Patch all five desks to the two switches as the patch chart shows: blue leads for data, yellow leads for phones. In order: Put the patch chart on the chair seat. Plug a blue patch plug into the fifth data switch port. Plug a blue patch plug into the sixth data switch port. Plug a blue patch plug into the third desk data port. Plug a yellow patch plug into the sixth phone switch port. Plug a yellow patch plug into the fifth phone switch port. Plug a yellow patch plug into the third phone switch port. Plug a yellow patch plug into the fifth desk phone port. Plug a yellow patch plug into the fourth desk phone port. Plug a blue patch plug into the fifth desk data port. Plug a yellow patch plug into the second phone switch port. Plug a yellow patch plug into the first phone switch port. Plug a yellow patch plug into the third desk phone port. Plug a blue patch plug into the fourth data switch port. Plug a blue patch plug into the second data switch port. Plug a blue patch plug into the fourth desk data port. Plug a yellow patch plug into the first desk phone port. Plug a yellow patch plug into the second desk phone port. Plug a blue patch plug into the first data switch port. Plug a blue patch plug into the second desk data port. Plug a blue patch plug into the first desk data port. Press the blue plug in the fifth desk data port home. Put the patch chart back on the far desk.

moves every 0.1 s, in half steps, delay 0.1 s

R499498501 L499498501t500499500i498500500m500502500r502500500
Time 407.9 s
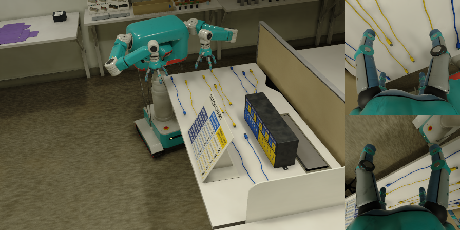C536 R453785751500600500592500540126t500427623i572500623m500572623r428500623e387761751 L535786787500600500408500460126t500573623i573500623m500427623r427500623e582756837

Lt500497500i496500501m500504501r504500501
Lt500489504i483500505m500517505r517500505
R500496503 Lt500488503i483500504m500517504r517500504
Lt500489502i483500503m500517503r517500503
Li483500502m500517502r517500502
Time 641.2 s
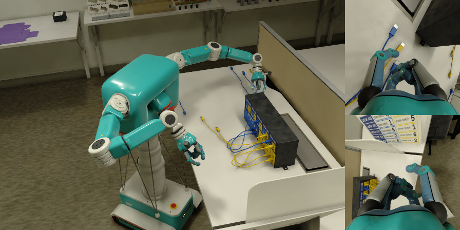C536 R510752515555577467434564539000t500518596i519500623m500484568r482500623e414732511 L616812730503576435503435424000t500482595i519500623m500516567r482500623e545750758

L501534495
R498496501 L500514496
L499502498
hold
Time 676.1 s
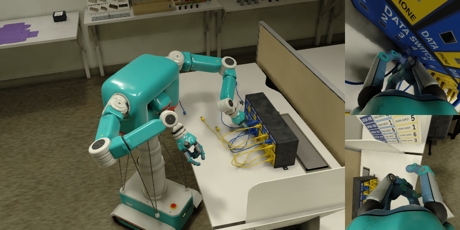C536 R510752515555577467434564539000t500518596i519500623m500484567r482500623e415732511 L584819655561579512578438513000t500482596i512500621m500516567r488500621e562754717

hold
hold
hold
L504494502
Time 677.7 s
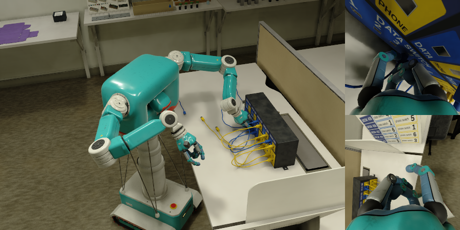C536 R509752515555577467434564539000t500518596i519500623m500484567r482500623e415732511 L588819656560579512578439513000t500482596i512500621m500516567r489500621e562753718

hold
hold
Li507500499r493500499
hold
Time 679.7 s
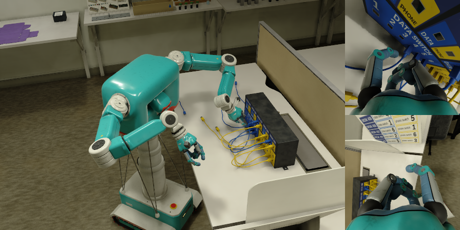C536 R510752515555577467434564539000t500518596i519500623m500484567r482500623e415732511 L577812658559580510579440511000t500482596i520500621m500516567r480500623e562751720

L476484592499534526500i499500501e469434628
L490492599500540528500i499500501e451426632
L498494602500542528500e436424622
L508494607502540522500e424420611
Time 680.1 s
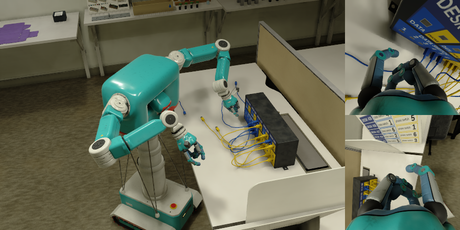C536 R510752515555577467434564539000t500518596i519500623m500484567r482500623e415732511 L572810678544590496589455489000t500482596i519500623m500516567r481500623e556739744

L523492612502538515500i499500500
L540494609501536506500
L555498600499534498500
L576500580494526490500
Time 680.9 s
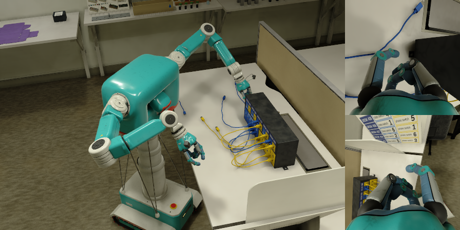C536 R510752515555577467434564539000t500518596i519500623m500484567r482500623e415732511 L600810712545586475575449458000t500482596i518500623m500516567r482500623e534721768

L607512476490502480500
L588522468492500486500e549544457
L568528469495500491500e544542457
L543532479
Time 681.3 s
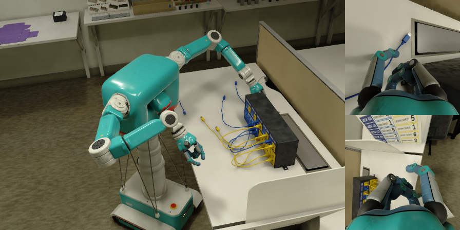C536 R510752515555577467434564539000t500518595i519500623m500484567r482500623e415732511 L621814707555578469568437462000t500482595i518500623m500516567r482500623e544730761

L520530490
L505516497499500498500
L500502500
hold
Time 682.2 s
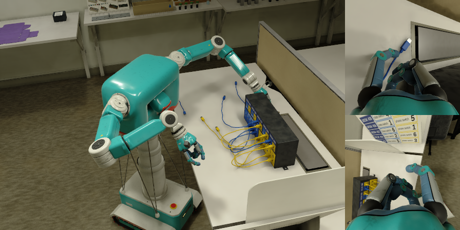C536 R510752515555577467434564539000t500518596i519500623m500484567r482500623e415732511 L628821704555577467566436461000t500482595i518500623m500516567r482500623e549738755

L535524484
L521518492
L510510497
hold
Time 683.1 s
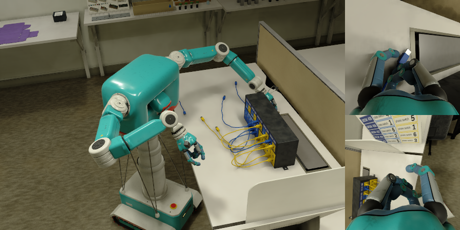C536 R510752515555577467434564539000t500518596i519500623m500484567r482500623e415732511 L635827700555577467566436461000t500482595i518500623m500516567r482500623e554744747

Li486500493r514500494
Li486500492r514500492
Li486500492
hold
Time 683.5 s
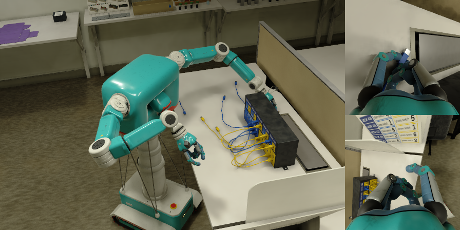C536 R510752515555577467434564539000t500518596i519500623m500484567r482500623e415732511 L635827700555577467566436461000t500482596i511500621m500516567r488500621e554744747

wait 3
L493472504
L482448513502500503500
L452442536506500510500
L418450554509500515500
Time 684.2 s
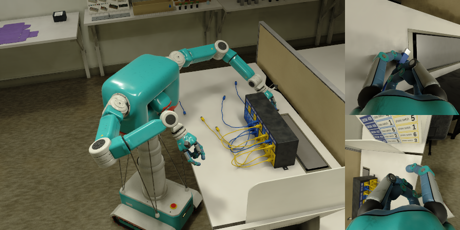C536 R510752515555577467434564539000t500518596i519500623m500484567r482500623e415732511 L634822702554577467566437460000t500482595i511500621m500516567r488500621e553740750

L393466550511498519500e451430558
L377480532513500522500
L371488507514500524500
L372496488514498524500
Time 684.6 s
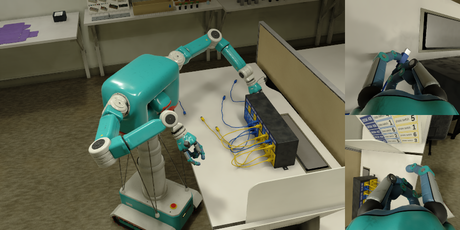C536 R510752515555577467434564539000t500518596i519500623m500484567r482500623e415732511 L612815711544586475574450456000t500482596i511500621m500516567r488500621e543726762

L374502468512494523500
L379506454510488520500
L389506436505478513500
L404506422502470503500
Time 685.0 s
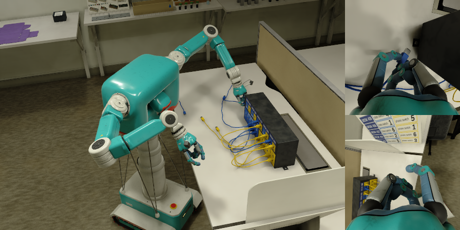C536 R510752515555577467434564539000t500518596i519500623m500484567r482500623e415732511 L585816706530594485583466456000t500482596i511500621m500516567r488500621e539723765

L437506414498462492500e552544450
L470506411494456483500
L486502415493454474500
L492500425495456468500
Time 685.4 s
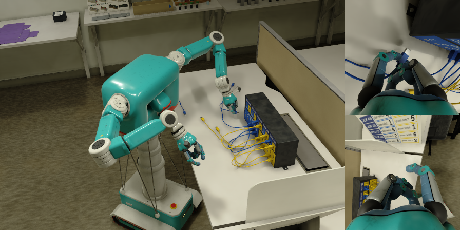C536 R510752515555577467434564539000t500518595i519500623m500484567r482500623e415732511 L571818688538592493590462480000t500482595i511500621m500516567r488500621e549732755

L506498440496462470500
L520502455499468475500
L528504469501478483500
L527506479501486490500e511518463
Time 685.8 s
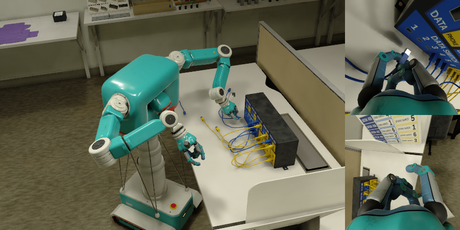C536 R510752515555577467434564539000t500518596i519500623m500484567r482500623e415732511 L573818675557582504582443506000t500482596i511500621m500516567r488500621e558747738

L517502490e507502480
hold
hold
hold
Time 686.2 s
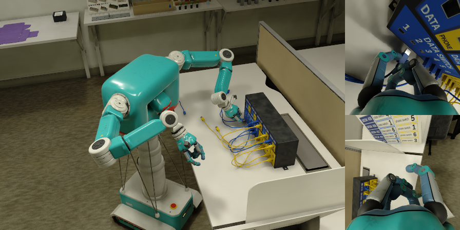C536 R510752515555577467434564539000t500518596i519500623m500484567r482500623e415732511 L577819672560579508579439511000t500482595i511500621m500516567r488500621e559749732

L509496504501498497500
L520496507501494497500
L520494507
L516494504
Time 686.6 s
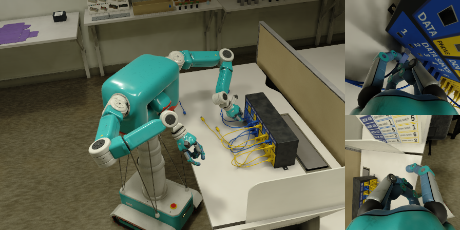C536 R510752515555577467434564539000t500518596i519500623m500484567r482500623e415732511 L580819672561579510578438512000t500482596i511500621m500516567r488500621e559749733

L513494502
L508496502
L507496503
L508496505
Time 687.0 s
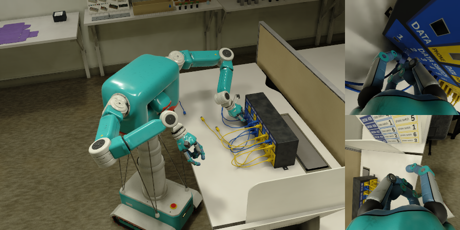C536 R510752515555577467434564539000t500518596i519500623m500484567r482500623e415732511 L582819673561579510578438512000t500482596i511500621m500516567r488500621e559748733

hold
L504496502
hold
hold
L505496501
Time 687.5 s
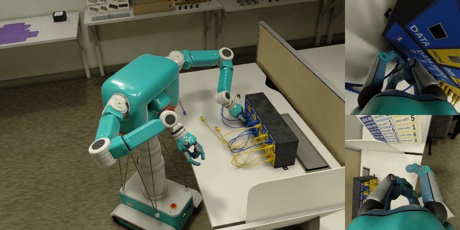C536 R510752515555577467434564539000t500518595i519500623m500484567r482500623e415732511 L583819673561579509578439512000t500482595i511500620m500516567r488500621e559748734

L508498502
L508498502
L509498504
L514496503
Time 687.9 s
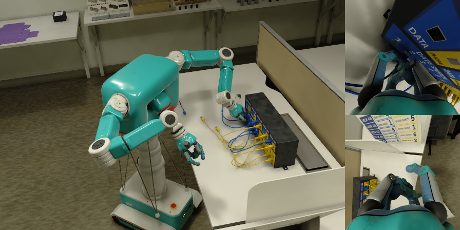C536 R510752515555577467434564539000t500518596i519500623m500484567r482500623e415732511 L583819673561579509578439512000t500482596i511500620m500516567r488500621e559748734

L516498504
L517498506
L517500506
L516498504
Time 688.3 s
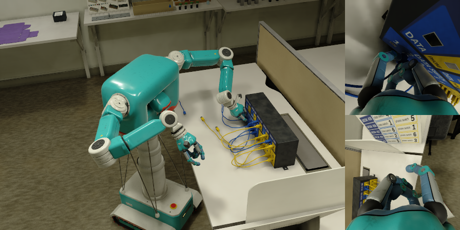C536 R509752515555577467434564539000t500518595i519500623m500484567r482500623e415732511 L585819673561579509578439512000t500482595i511500620m500516567r488500621e559747734

hold
L505496501
L498496501
L497496502
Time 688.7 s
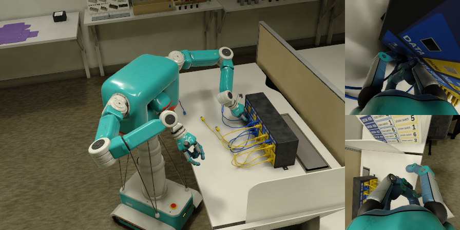C536 R510752515555577467434564539000t500518596i519500623m500484567r482500623e415732511 L586819674561579509578439512000t500482596i511500620m500516567r488500621e559747734

L498496501
hold
hold
Li507500499r493500499
hold
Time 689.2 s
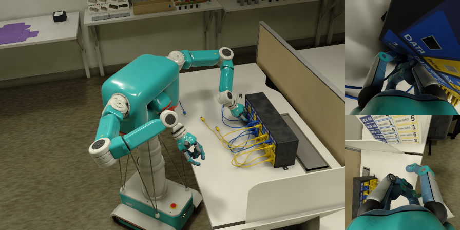C536 R510752515555577467434564539000t500518596i519500623m500484567r482500623e415732511 L586819674561579510578438513000t500482595i511500620m500516567r487500621e559747734

Li507500499r493500499
Li508500501r494500501
Li504500502r498500502
Li500500502r501500502
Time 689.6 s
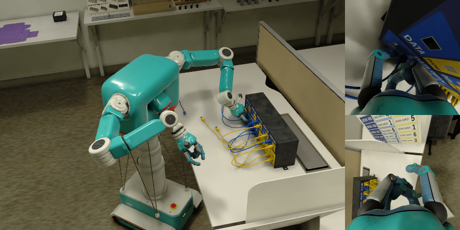C536 R510752515555577467434564539000t500518596i519500623m500484567r482500623e415732511 L586819674561579510578438513000t500482596i519500619m500516567r480500620e559747734

Li497500502r502500502
Li498500502
hold
hold
hold
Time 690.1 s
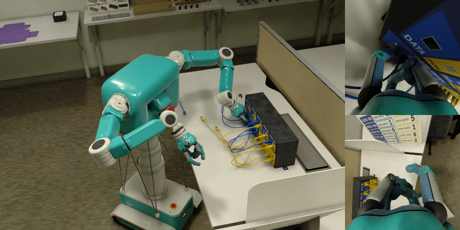C536 R510752515555577467434564539000t500518596i519500623m500484567r482500623e415732511 L586819674561579510578438513000t500482595i519500623m500516567r481500623e559747734

L476480496
L452464494500494500500
L439446504500478500500
L440440524500464500500e505486485
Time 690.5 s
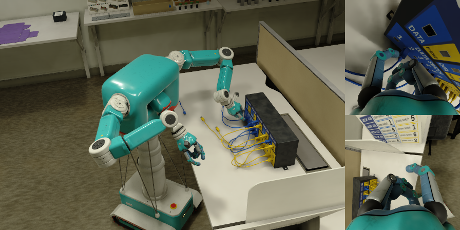C536 R510752515555577467434564539000t500518596i519500623m500484567r482500623e415732511 L579814673560579512577438516000t500482595i518500623m500516567r481500623e559747734

L459462567502456499500e496482516
L480490607502452499500
L492506626502448499500
L494506622502446499500
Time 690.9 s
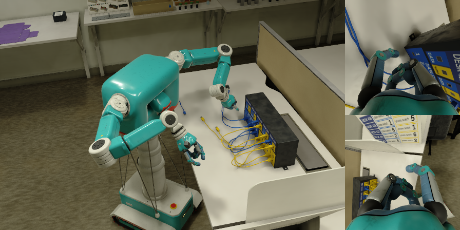C536 R510752515555577467434564539000t500518596i519500623m500484567r482500623e415732511 L571809690553578531568438540000t500482596i518500623m500516567r481500623e558744738

L495506615502444499500
L495506613502444499500
L492504615502446499500
L489502618502452499500
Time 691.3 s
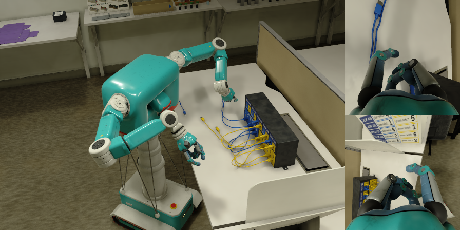C536 R510752515555577467434564539000t500518595i519500623m500484567r482500623e415732511 L570811716537578551545437563000t500482595i518500623m500516567r481500623e551740753

L485502626502468499500
L483504627502484499500
L485516611502492499500
L491526587500492500500
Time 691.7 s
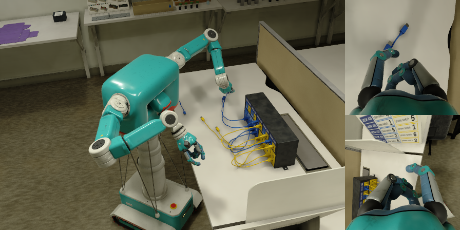C536 R510752515555577467434564539000t500518596i519500623m500484567r482500623e415732511 L567813743526577559531436570000t500482596i518500623m500516567r481500623e539729766

L500530554
L503528528
L502516511
hold
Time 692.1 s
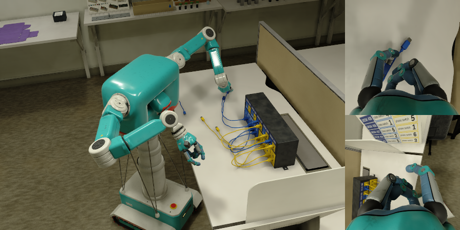C536 R510752515555577467434564539000t500518596i519500623m500484567r482500623e415732511 L567819753524577560529436571000t500482595i518500623m500516567r481500623e534727769

L500498500
hold
L499498503
L505508516502502499500
L510520532502504499500
L511524538500504500500
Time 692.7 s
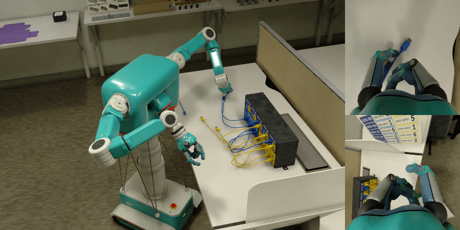C536 R510752515555577467434564539000t500518596i519500623m500484567r482500623e415732511 L567821755524576560529435571000t500482596i518500623m500516567r481500623e534728770

L511522533
L509514523
L505510513
L501504506
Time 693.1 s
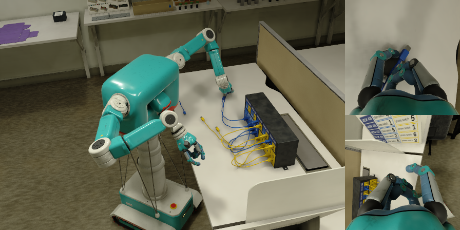C536 R510752515555577467434564539000t500518596i519500623m500484567r482500623e415732511 L570826762525576559530435570000t500482596i518500623m500516567r481500623e534729770

hold
hold
Li493500501r507500501
L500498500i487500494r513500494
Li486500493r514500493
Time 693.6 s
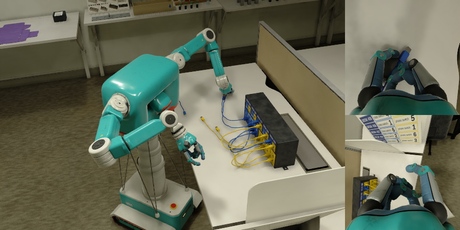C536 R510752515555577467434564539000t500518596i519500623m500484567r482500623e415732511 L570827762525576559530436570000t500482595i517500623m500516567r482500623e534729770

Li486500492r514500492
Li486500492r514500492
hold
hold
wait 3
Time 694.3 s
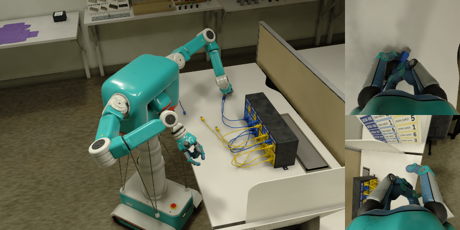C536 R510752515555577467434564539000t500518595i519500623m500484567r482500623e415732511 L570827762525576559530435570000t500482595i512500621m500516567r488500621e534729770

L500470496
L498444485498500501500
L499426452496500500500
L497420418494500501500
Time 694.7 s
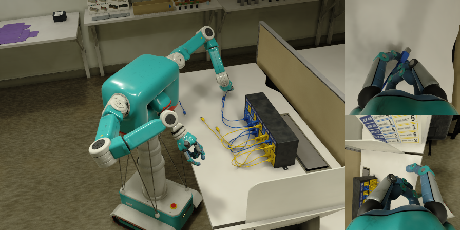C536 R510752515555577467434564539000t500518596i519500623m500484567r482500623e415732511 L570820760525577559530436571000t500482596i512500621m500516567r488500621e533726771

L499422398495502503500
L501428392495506503500e529500478
L499436389497510502500e542512465
L497442385498514501500
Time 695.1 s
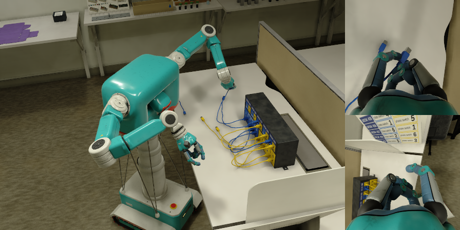C536 R510752515555577466434564539000t500518596i519500623m500484567r482500623e415732511 L570804737526580554534440572000t500482595i512500621m500516567r488500621e536723768

L493450380500516500500
L490454378502518499500
L488460374503522498500e571538408
L488466374503524498500e568514392
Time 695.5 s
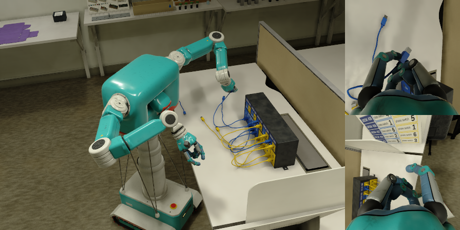C536 R510752515555577466434564539000t500518596i519500623m500484567r482500623e415732511 L568794710533580551543439567000t500482595i512500621m500516567r488500621e548730755

L489472373502524499500e560486378
L491474372502526499500e549464368
Re497494499 L490476371502528499500e532446362
L490480371502528499500e515438358
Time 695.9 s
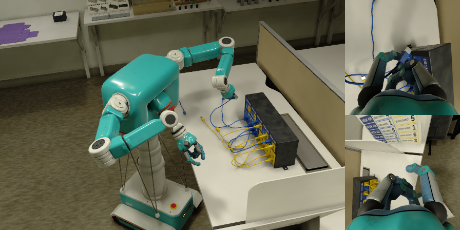C536 R510752515555577466434564539000t500518596i519500623m500484567r482500623e415732511 L567788682543578545554438556000t500482596i512500621m500516567r488500621e561729729

L494484373501530497500e500442367
L500486376501530497500e492464386
L506492378499530498500
L509498375500532500500
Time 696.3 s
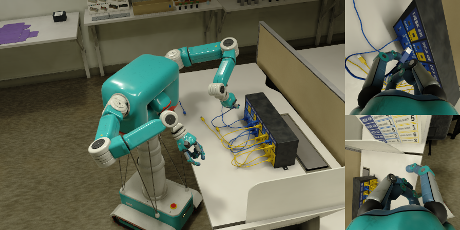C536 R510752515555577466434564539000t500518595i519500623m500484567r482500623e414731511 L566786654553577536564436542000t500482595i512500621m500516567r488500621e562717701

L512504376500532500500
L515508381497532499500
L527520386497532502500
L540532399497532502500
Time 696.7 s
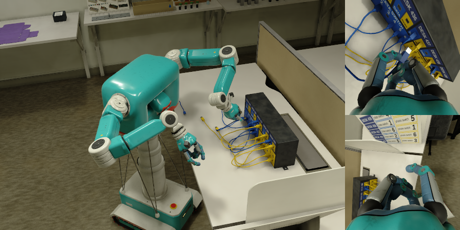C536 R510752515555577466434564539000t500518596i519500623m500484567r482500623e414731511 L570788627560577522572436526000t500482596i511500621m500516567r488500621e559721682

L555540432496526505500
L564542466496518505500
L557532494e505518509
L541518506
